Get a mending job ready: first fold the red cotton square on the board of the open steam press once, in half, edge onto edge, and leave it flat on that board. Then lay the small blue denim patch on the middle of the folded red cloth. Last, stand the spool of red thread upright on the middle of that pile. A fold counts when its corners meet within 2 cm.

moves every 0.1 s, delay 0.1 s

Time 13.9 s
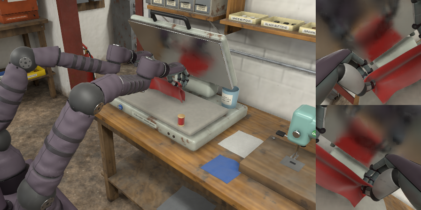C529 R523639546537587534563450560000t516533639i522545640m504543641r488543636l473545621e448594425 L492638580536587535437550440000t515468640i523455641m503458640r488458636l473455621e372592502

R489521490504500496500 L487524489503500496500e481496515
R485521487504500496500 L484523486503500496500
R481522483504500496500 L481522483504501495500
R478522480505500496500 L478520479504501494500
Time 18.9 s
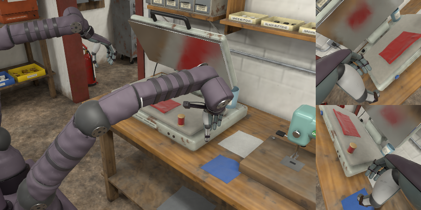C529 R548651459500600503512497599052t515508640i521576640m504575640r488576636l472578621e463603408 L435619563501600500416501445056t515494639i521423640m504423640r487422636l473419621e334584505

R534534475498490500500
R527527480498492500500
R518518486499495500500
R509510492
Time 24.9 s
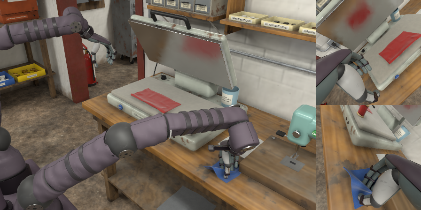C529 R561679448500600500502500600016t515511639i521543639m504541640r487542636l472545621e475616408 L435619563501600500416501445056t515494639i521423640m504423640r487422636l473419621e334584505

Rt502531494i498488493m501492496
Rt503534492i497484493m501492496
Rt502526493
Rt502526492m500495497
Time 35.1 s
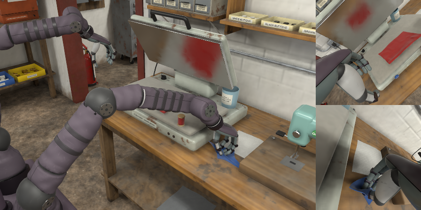C529 R565680478501600497594500534000t497529636i518527632m503541638r487544637l472545621e456604439 L435618563501600500416501445056t515494639i521423640m504423640r487422636l473419621e334584505

hold
hold
hold
R492511515t518524494m501493498r501496498
R493509510t516515498i502511504m501502500r500504499l499508501
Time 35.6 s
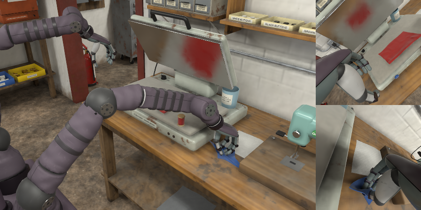C529 R565680478500600497594500534000t497529636i518527632m503541638r487544637l472545621e456604440 L435618563501600500416501445056t515494639i521423640m504423640r487422636l473419621e334584505

R495506505t513496502i503532508m499520503r500516501l499523501
R496504501t512482503i503544508m500528502r499529501l499527500
R497502496t509477503i501532504m501525502r500522500l500520499
R499500491t515474503i500527503m502522502r501511498l502509499 L499499500
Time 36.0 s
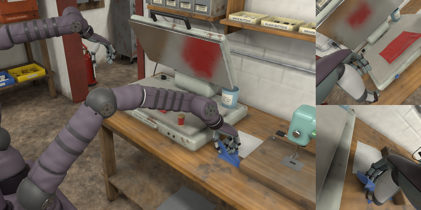C529 R564679478500600499594501534036t505516638i521564639m504568639r487571637l471572621e456604439 L435619563501600500417501445056t515494639i521423640m504423640r487422636l473419621e334584505

R500499489t516481501i500523501m502519500r501506499l501508499 L500499499
R501497490t517486500i500519500m501515500 L500499499
R502494490t502501500i500514500
R502492492500499500500t496506501m499497501l500501500
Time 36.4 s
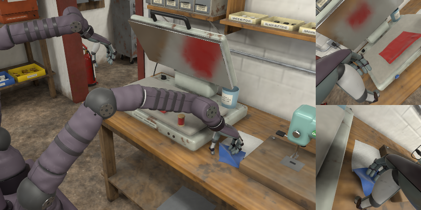C529 R565679475499600500594501534069t521501639i521585640m505585640r488576636l472579621e456603436 L435618563501600500416501445056t515494639i521423640m504423640r487422636l473419621e334584505

R502492491500496500500t494508501i500496501m499492501
R503495490501493500500i500490501m499491501 L498500499
R504498489501492500500i501490501 L498500500
R505499488502491500500m500498500
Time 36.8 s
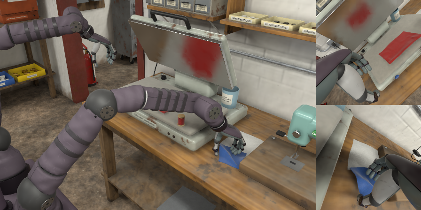C529 R566677472499600500592501539054t515508640i521578641m504576641r488576636l472579621e458603432 L435619563501600500416501445056t515494639i521423640m504423640r487422636l473419621e334584505

R505500488502490500500
R505500487502490500500i500499500
R505500487501490500500
R504500488501491500500
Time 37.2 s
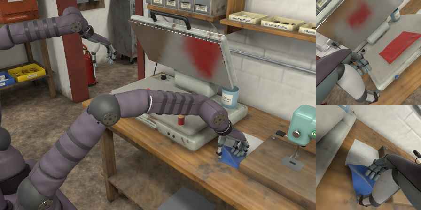C529 R568677468499600502587500549052t515509640i521576641m504575641r488576636l472579621e461604426 L435619563501600500416501445056t515494639i521423640m504423640r487422636l473419621e334584505

R503500491
hold
hold
hold
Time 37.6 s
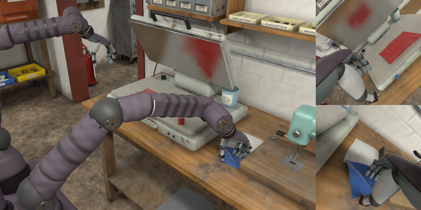C529 R569677466499600502584500554052t515509640i521576641m504575641r488576636l472579621e463605424 L435619563501600500416501445056t515494639i521423640m504423640r487422636l473419621e334584505

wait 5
R499497502499507500500t500502500i500498500m500499500r500494500l500494500
R500495504499514500500t500507499i500495499m500498499
R500493507498520500500t500502500i500498500m500499500
R501493507498523499500t500506499i500497499m500498499r500498500l500497500
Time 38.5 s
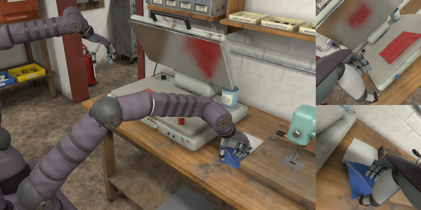C529 R569677467498600502589501546046t516513640i521572640m504574640r488570636l472573621e461604428 L435619563501600500416501445056t515494639i521423640m504423640r487422636l473419621e334584505

R502494507498523499500t499497500i500502500m500500501r500505500l500504500
R503495506499523499500
R503496505499523499500
R504497505499523499500t500498500
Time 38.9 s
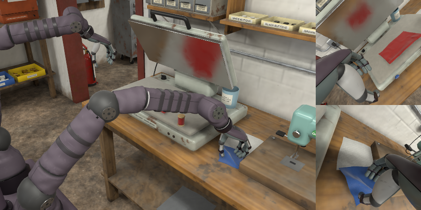C529 R570675469499600501598501518048t515511639i521574640m504574641r488575636l472577621e458605438 L435619563501600500416501445056t515494639i521423640m504423640r487422636l473419621e334584505

R504498505499524499500
R504500505499523499500
R504503504500522499500
R504505504500521500500
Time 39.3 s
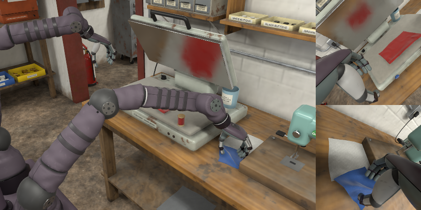C529 R572676471500600500600500492049t515510639i521574640m504574641r488575636l472577621e457609447 L435619563501600500416501445056t515494639i521423640m504423640r487422636l473419621e334584505

R504508502500518500500
R504510500499514500500
hold
hold
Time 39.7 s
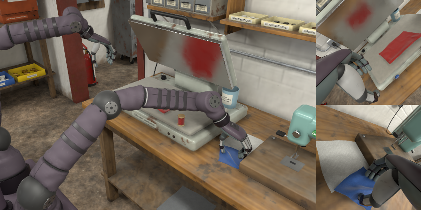C529 R573677472500600500597499476049t515510639i521574640m504574641r489572636l472577621e457614454 L435619563501600500416501445056t515494639i521423640m504423640r487422636l473419621e333584505

R501503497
Rr498504500
Rr498505500
R500503496
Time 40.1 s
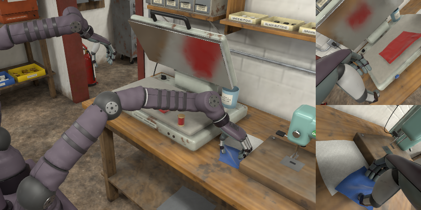C529 R573678472501600499597498474049t515510639i521574640m504574641r488572636l472577621e457615454 L435619563501600500416501445056t515494639i521423640m504423640r487422636l473419621e334584505

Rt500505500i500498500m500498499r499498501l500494500
R499505496t501516498i499492498m500495498r499497501
R498505496t502527495i499486497m500492497
R496504497t502526494i499486497m500491498r500498500l500496500
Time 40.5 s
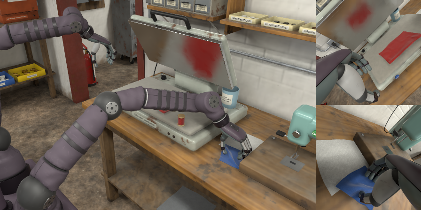C529 R573679472501600499597499474028t516525638i521566639m504569639r488567636l472571621e457615454 L435619563501600500416501445056t515494639i521423640m504423640r487422636l473419621e334584505

Rt501512498m500492500r500496500l500494500 L499499499
R498502498t498479504i501509503m500504502r500504500l500503500
R499501499501500501500t498475505r499506500
R499499499500500500500m500508502r499508500
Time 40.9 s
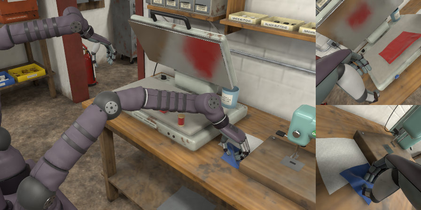C529 R573679472500600499597499474030t515522638i521566640m504568640r488568636l472572621e457614454 L435619563501600500416501445056t515494639i521423640m504423640r487422636l473419621e334584505

Rt500489501i500506501r499507500
Rt500491501i500506501
R500501498t500491501r500506500
Rt500492501i500503501
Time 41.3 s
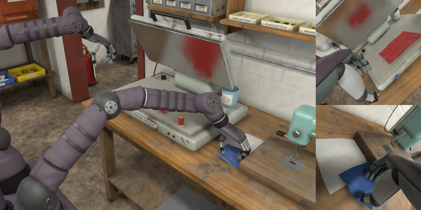C529 R572679472501600499597499474041t514515639i521571640m504571641r488570635l472574621e457614454 L435619563501600500416501445056t515494639i521423640m504423640r487422636l473419621e334584505

Rt501493501
R500502499r499505501
R500503499i500501500
hold
R500504498t502495500i501500500r499505501
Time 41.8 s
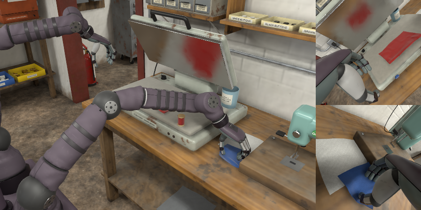C529 R572679472501600499597499474044t514513640i521572641m504571641r488571636l472574621e457614454 L435619563501600500416501445056t515494639i521423640m504423640r487422636l473419621e334584505

Ri500499500
Ri500498500
Rt503496501
hold
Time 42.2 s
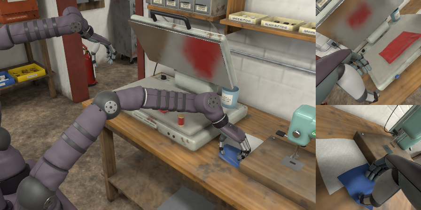C529 R572679472501600499597498474044t514512640i521571641m504571641r488571636l472574621e457614455 L435619563501600500416501445056t515494639i521423640m504423640r487422636l473419621e334584505

Rr498505501
hold
Rt502500500i500496500m500496500r499499500l500496500
Rt501504500i500494500m500495500r500495500l500495500
R500505498i500494500m500495500r500494500l500495500
Rt501505500i500494500m500495500r500494500l500495500
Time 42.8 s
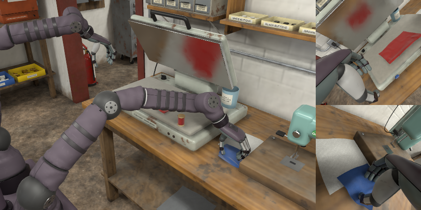C529 R573679472501600499597499474039t514513640i521566641m504567641r487568636l472570621e457614454 L435619563501600500416501445056t515494639i521423640m504423640r487422636l473419621e334584505

Rt501505500i500494500m500495500r500494500l500495500
Ri500494500m500495500r500494500l500495500
R499504500t500505500i500494500m500495500r500494500l500495500
Rt500505500i500494500m500495500r500494500l500495500
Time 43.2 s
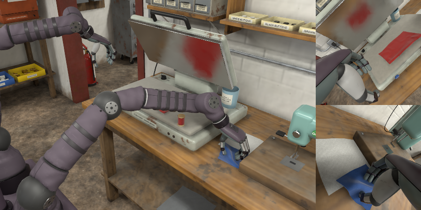C529 R573679471501600499597499474029t515516640i521559641m504561641r487561636l472564621e457615454 L435619563501600500416501445056t515494639i521423640m504423640r487422636l473419621e334584505

Rt501506500i500494500m500495500r500494499l500495500
Rt501506500i500494500m500494500r500494500l500495500
Rt501506500i500495500m500494500r500494500l500495500
Rt501506500i500495500m500494500r500495500l500495500
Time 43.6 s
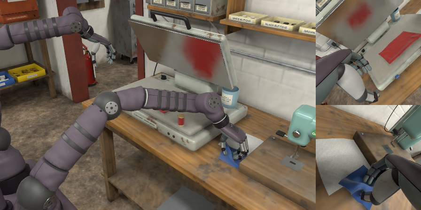C529 R573679471500600499597499474017t514521640i521552641m504555641r487553636l472557621e457615454 L435619563501600500416501445056t515494639i521423640m504423640r487422636l473419621e334584505

Rt500506500i500495500m500494500r500494500l500495500
Rt500506500i500495500m500494500r500494500l500495500
Rt500506500i500495500m500494500r500494500l500495500
Rt501506500i500495500m500494500r500495499l500495500
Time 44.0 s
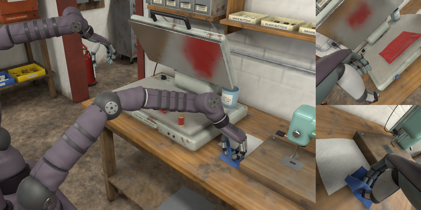C529 R573679471500600499597499474006t514526640i521546641m504547641r487546637l472551621e457615454 L435619563501600500416501445056t515494639i521423640m504423640r487422636l473419621e334584505

Rt501507500l500495500
Rt501507500m500496499l500496500
R498505500t501506499i499497499
Rt502519494i498491495m500493496
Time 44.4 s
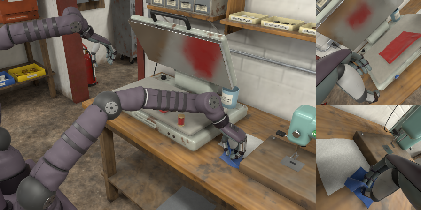C529 R573679471501600499597499474000t515529641i521543641m504544642r487543636l472545621e457614454 L435619563501600500416501445056t515494639i521423640m504423640r487422636l473419621e334584505

Rt503530489i497485492m501491495
R499504500t504535486i497482490m501489494
hold
hold
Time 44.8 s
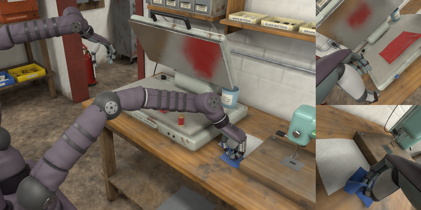C529 R573679471501600499597499474000t514531640i521543641m503543641r487543636l472545621e457614454 L435619563501600500416501445056t515494639i521423640m504423640r487422636l473419621e334584505

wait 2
R496504499500493500500
R494504498500486500500
R491504497500480501500
R490504497500478501500
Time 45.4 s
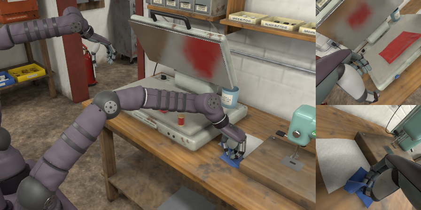C529 R572679471501600499598499482000t514531640i521543641m503543641r487543636l472545621e456611451 L435619563501600500416501445056t515494639i521423640m504423640r487422636l473419621e334584505

R490504497500478501500
R490504497500477501500
R490504496500477501500
R490504496500477501500
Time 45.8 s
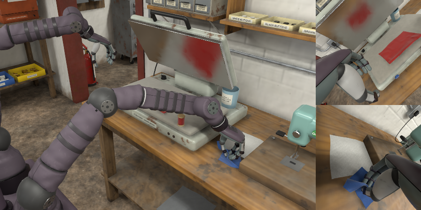C529 R570679470501600499600499507000t514531640i521543641m503543641r487542636l472545621e456605442 L435619563501600500416501445056t515494639i521423640m504423640r487422636l473419621e334584505

R490504496500477501500
R490504496500477501500
R490504496500477501500
R490504496500478501500
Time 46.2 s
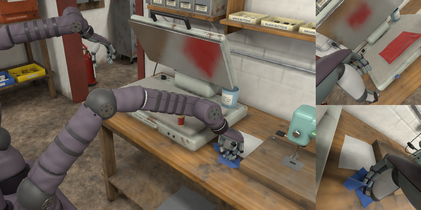C529 R567679469500600499595500532000t514532640i521543641m503542641r487542636l472545621e457602432 L435619563501600500416501445056t515494639i521423640m504423640r487422636l473419621e334584505

R490504497500478501500
R491504497500479501500
R492504498501485501500
hold
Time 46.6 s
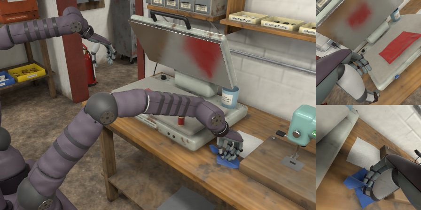C529 R565679468500600499585500553000t514532640i521543641m503542641r487542636l472545621e460602424 L435619563501600500416501445056t515494639i521423640m504423640r487422636l473419621e334584505

R496504499
hold
hold
hold
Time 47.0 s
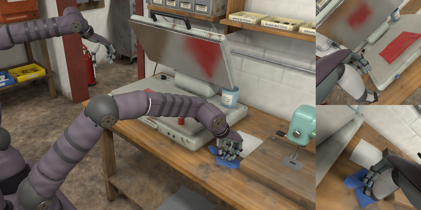C529 R565679468500600500583500556000t514532640i521543641m503542641r487542636l472545621e460602423 L435619563501600500416501445056t515494639i521423640m504423640r487422636l473419621e334584505

hold
R496506502
R494509505
R491511507
R489512509
R488513511499499501500
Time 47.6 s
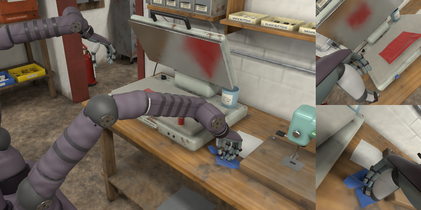C529 R564679468501600500583499556000t514532640i520543641m503542641r487542636l472545621e459601423 L435618563501600500416501445056t515494639i521423640m504423640r487422636l473419621e334584505

R488514512
R487514513
R486514514
R486515514
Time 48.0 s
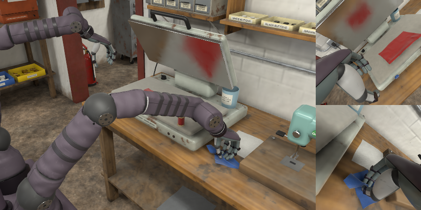C529 R563679470502600499583499556000t514532640i520543641m503543641r487542636l472545621e458601424 L435619563501600500416501445056t515494639i521423640m504423640r487422636l473419621e334584505

hold
R488515513
hold
hold
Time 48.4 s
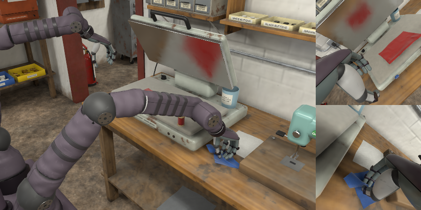C529 R562679470502600499583499556000t513532639i520543641m503543641r487542636l472545621e458600424 L435619563501600500416501445056t515494639i521423640m504423640r487422636l473419621e334584505

hold
R488515512
R486515514
R484515517
R482515519
R481515521
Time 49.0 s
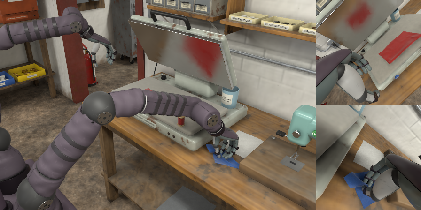C529 R561679471503600499583499556000t513532639i520543641m503544641r487543636l472545621e457600425 L435618563501600500416501445056t515494639i521423640m504423640r487422636l473419621e334584505

R481515521
R480515522
R480515522
hold
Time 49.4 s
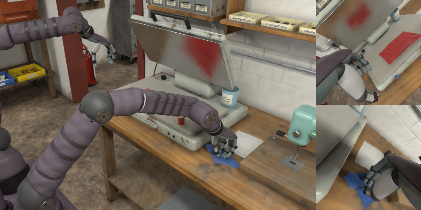C529 R561679472503600498583498556000t511533639i520542641m503545641r487543636l472545621e456599425 L435618563501600500416501445056t515494639i521423640m504423640r487422636l473419621e334584505

L499500501
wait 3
R483515521502500504500
R482515524
R482515526502501504500
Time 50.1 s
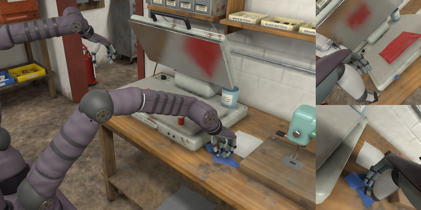C529 R560679472503600498584498555000t510533639i520542641m502546641r487544636l472545621e455599426 L435619563501600500416501445056t515494639i521423640m504423640r487422636l473419621e334584505

R481515529502501504500 L498500501
R481515530502502504500
R482515529
R482515527t511532487
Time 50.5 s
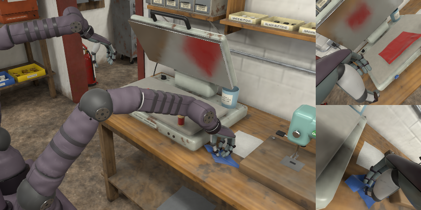C529 R560679474503600497585499552000t506533639i520538639m502547641r487545636l472545621e454599428 L435618563501600500416501445056t515494639i521423640m504423640r487422636l473419621e334584505

R483514525
R483514525503499504500
hold
Rr502495498
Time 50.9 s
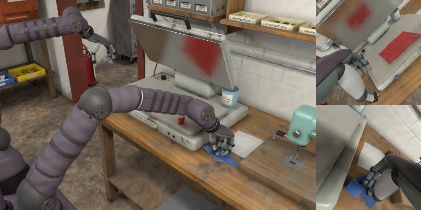C529 R557679480502600499585499553000t505533639i520536638m503547641r487543636l472545621e453599431 L434619563501600500417501445056t515494639i521423640m504423640r487422636l473419621e333584505

L502499498
R496514499 L503499497
R497514498
L501499498
